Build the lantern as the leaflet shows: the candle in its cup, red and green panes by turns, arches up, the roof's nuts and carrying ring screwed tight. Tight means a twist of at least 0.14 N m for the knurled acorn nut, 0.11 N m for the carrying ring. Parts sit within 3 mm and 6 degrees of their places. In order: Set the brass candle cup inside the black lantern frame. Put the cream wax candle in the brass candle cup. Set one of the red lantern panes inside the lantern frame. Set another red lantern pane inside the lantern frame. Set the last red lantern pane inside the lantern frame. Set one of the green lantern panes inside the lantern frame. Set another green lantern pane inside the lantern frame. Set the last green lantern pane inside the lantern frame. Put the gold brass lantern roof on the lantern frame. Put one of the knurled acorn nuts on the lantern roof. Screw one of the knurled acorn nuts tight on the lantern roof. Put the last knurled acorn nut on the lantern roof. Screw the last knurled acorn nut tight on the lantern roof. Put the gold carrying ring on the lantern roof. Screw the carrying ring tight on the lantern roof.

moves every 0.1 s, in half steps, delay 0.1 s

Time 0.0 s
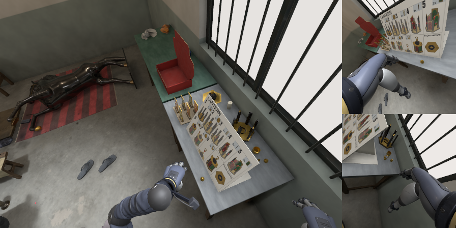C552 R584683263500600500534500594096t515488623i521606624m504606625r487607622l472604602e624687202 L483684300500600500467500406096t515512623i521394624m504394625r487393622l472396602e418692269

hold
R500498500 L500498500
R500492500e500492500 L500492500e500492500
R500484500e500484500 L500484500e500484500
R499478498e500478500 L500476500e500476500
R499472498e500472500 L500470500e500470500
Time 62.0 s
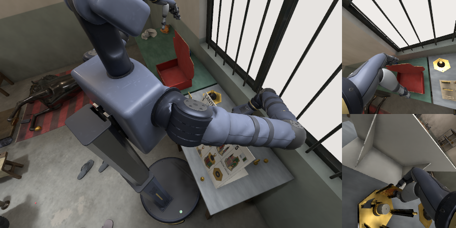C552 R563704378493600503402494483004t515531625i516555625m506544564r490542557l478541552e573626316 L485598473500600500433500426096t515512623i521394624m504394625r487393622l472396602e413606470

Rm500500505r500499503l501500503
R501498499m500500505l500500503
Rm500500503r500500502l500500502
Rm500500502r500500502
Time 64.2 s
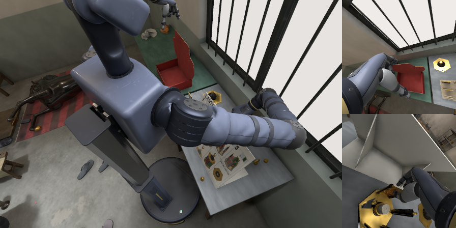C552 R563704378493600503402494483007t515531625i516562625m506543574r490540566l479539560e573625316 L485598473500600500433500426072t515512623i515394624m506457575r490460566l478461560e404595470

Le466454493
Le474460493
Le481470494
hold
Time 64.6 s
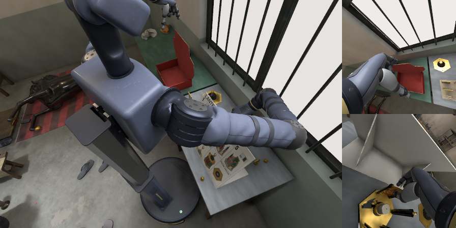C552 R563704378493600503402494483007t515531625i516562625m506543574r490540566l479539560e573625316 L485598473500600500433500426072t515512623i515394624m506457575r490460566l478461560e397586469

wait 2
R500500500
Lt500498501i500502501
R500486500 L502514491500502500500t500490502i500510502
R501468499 L508534480t500488501i500512501
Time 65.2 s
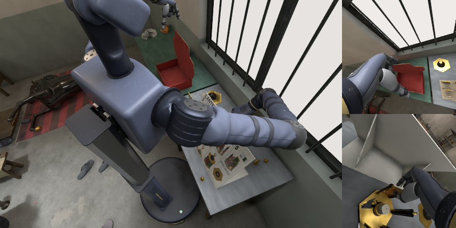C552 R563704378493600503402494483007t515531625i516562625m506543574r490540566l479539560e573626316 L485598473500600500433500426071t515512623i515395624m506457575r490460566l478461560e396584469

R501444499 L514558467501506499500t500487501i500511500
R500424500 L519578458501508499500i500506499
R501408499 L523590454501510499500i500509499
R500402497 L529594450501512499500t500497498i500511500e513532504
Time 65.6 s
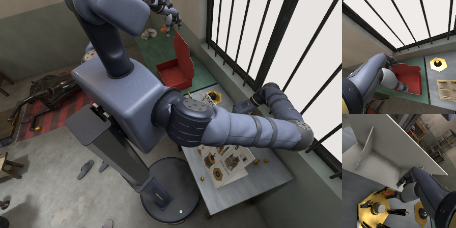C552 R563693378493600503402494483007t515531625i516562625m506543574r490540566l479539560e575621313 L488609467500600501430501428048t515496626i515410626m506457575r490460566l478461560e396589469

R500402500 L530594449501514499500t500493499i500511500e516532503
R500402503 L529592448503514497500t500490500i500512500
R499404501e510462495 L526592448503512497500t500489500i500512500
R500408500e508462494 L526592451500512497500t500489500i500512500
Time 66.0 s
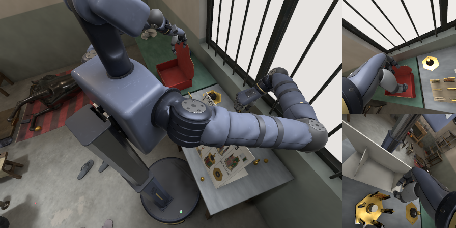C552 R563672378493600503402494483007t515531625i516562625m506543574r490540566l479539560e577613309 L494629456502600502424503435035t515490624i515423626m506457575r490460566l478461560e400596470

R499428499e506472497 L523590451500514497500t500491500i500505500
R500450500e504480501 L520590448503514497500t500490500i500504500
R499472501 L519590450503514497500t500499499i500504499
R500490500 L519594452501512499500t501489497i502515496m500500498r500499499l501500498
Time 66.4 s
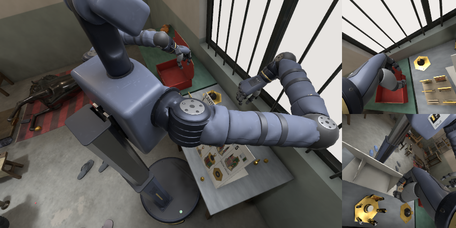C552 R563656378493600503402494483007t515531625i516562625m506543574r490540566l479539560e578607308 L499649445504600503418505443017t515478625i516433626m506457575r490460566l478461560e406606470

L523596454500510497500t500496500i499500500m500499500r500500501l501500500
L527596452500510497500t500498501i499496501r500500501e536556484
L527594452501508499500t499500501m500500501l500500501
L526594453501506499500
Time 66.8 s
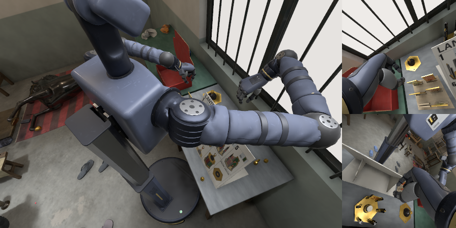C552 R563655378493600503402494483007t515531625i516562625m506543574r490540566l479539560e578606308 L503667436505600503414506450008t516471624i516440624m506456574r490460566l479461559e412619467

L522594455501506499500
L521590459e528556472
L516572471e524542476
L510552483e513528482
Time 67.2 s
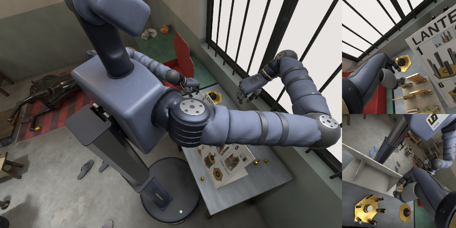C552 R563655378493600503402494483007t515531625i516562625m506543574r490540566l479539560e578606308 L509689426506600504411507454010t515471624i515436625m506457575r490460566l479461560e420631461

L505528491e505514491
hold
hold
hold
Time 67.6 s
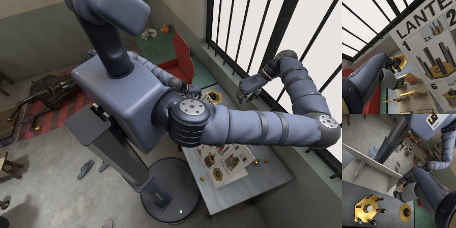C552 R563655378493600503402494483007t515531625i516562625m506543574r490540566l479539560e578606308 L511697423506600504411507454010t515471624i515436625m506457575r490460566l479461560e422635459

hold
L500510503
L500522503499500499500
L500530500
L500530500
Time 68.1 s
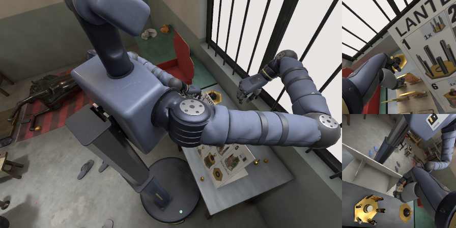C552 R563655378493600503402494483007t515531625i516562625m506543574r490540566l479539560e578606308 L511698424506600504412507454010t515471624i515436625m506457575r490460566l479461560e421636458

L500526500
L497520500t500496500i500504500
L497512500
L499506501t500496500i500505500
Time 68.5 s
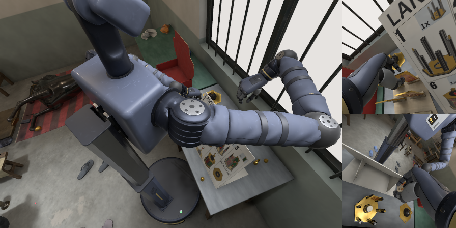C552 R563655378493600503402494483007t515531625i516562625m506543574r490540566l479539560e578606308 L511704424506600503411507454010t515471624i515436625m506457575r490460566l479461560e421639456

Lt500496500i501505500
Li501505500
Lt500497500i501505500
Lt500496500i500505500
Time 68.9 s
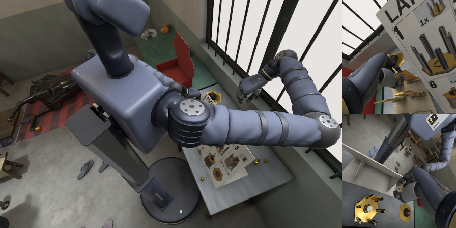C552 R563655378493600503402494483007t515531625i516562625m506543574r490540566l479539560e578606308 L510705424506600503411507454000t515465624i516443626m506457575r490460566l479461560e420639456

Li500505500
Lt500496500
Lt500499500
Lt500495498i501507497m500500499r500500499l500500499
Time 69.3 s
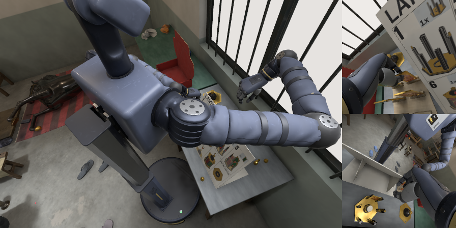C552 R563655378493600503402494483007t515531625i516562625m506543574r490540566l479539560e578606308 L510705424507600503411507454000t515462624i516447626m506457574r490460566l479461560e420639456

Lt501491497i502511496m500500497r500500497l501500497
Lt501488496i502511496
Lm500500497r500500497l501499497
L499498499i502511496m500500497r500500497l501500497
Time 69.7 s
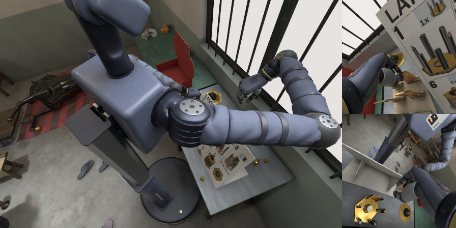C552 R563655378493600503402494483007t515531625i516562625m506543574r490540566l479539560e578606308 L510705424506600503411507454000t515462624i517449625m506457572r490460564l479461557e420639456

L499482499m500500497r500500497l500500498
L500466500m500500497r500500497l500500498e505484510
L501460501500498500500e506482511
L500466503500496500500m500500497r500499497l500499498e506486508
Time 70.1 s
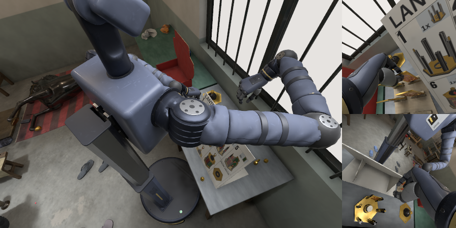C552 R563655378493600503402494483007t515531625i516562625m506543574r490540566l479539560e578606308 L510703424507600503412507454000t515462624i517448626m506457569r490460561l479461555e421637457

L505466510500486500500
L511466518500472500500t502489496m500500497l500499498
L517462526500454500500r500499498
L520460532500442500500
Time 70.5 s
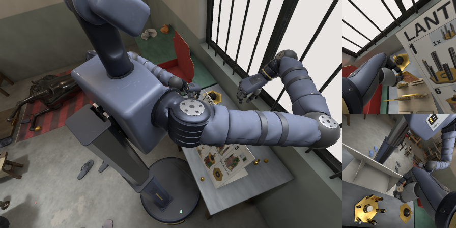C552 R563655378493600503402494483007t515531625i516562625m506543574r490540566l479539560e578606308 L511695425506600503415507447000t515461624i517449626m507457566r490459558l479460553e423636458

L520460532500436500500m500499498r499499499l500499499e557514479
L518460530501432501500e563512476
L517460532501432501500m500499499r500498499e565510473
L517462532501432501500e564508469
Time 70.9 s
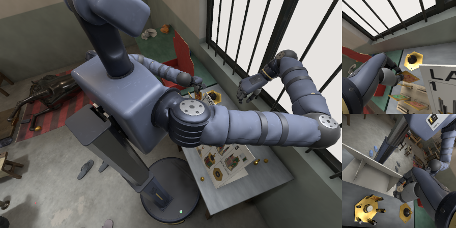C552 R563655378493600503402494483007t515531625i516562625m506543574r490540566l479539560e578606308 L516686433505600506450507414000t515461624i517448626m507456563r490458556l478458551e433639454

L518464530501434501500e564500471
L520464526500438500500e577444502
L523462531500438500500e588382528
L523456543503434500500e587362523
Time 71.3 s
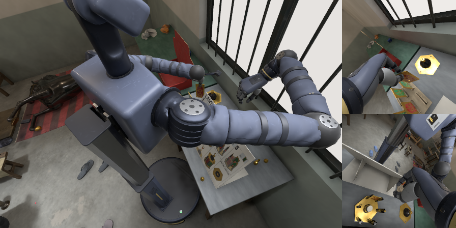C552 R563655378493600503402494483007t515531625i516562625m506543574r490540566l479539560e578606308 L519679438501600507490507401000t515461624i517448626m507455563r490457555l478458551e447636450

L525448550501438501500e571382505
L528440552500446500500e552406496
L526448548500464500500e539428492
L522464539e522444496
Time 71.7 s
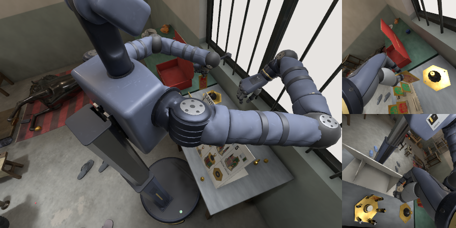C552 R563655378493600503402494483007t515531625i516562625m506543574r490540566l479539560e578606308 L525668449498600508539508408000t515461624i517448626m507455563r490457555l478458551e463611453

L514484526500498500500e513464498
L508500515e507480498
Le504492498
L501502501
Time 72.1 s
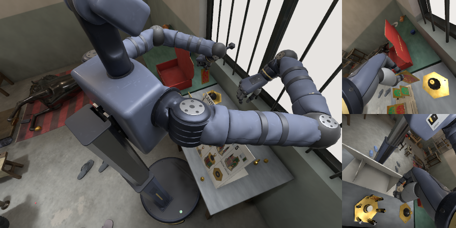C552 R563655378493600503402494483007t515531625i516562625m506543574r490540566l479539560e578606308 L528663455497600508545508411000t515461624i517448626m507455563r490457555l478458551e466602452

hold
hold
hold
B500500495
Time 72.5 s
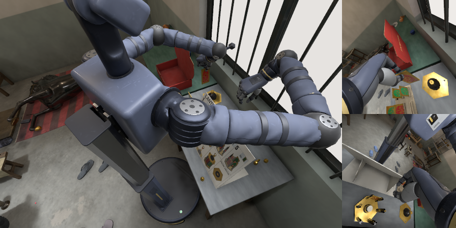C552 R563655378493600503402494483007t515531625i516562625m506543574r490540566l479539560e578606308 L528664455497600508545508411000t515461624i517448626m507455563r490457555l478458551e466602452

B500500484
B500500469
L501498496 B500500455
R502500494 L502498494 B500500443
